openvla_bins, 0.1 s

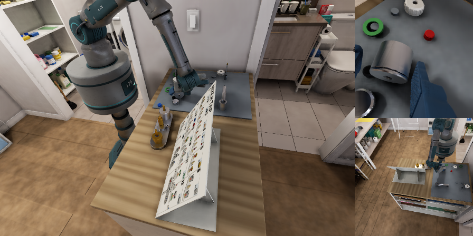R 40 -154 954, -3 1 100, 99 -13 3, 67. Base. Camera 615, -8 -71 -70

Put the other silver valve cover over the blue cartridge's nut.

128 128 130 128 128 128 191 128 128 128
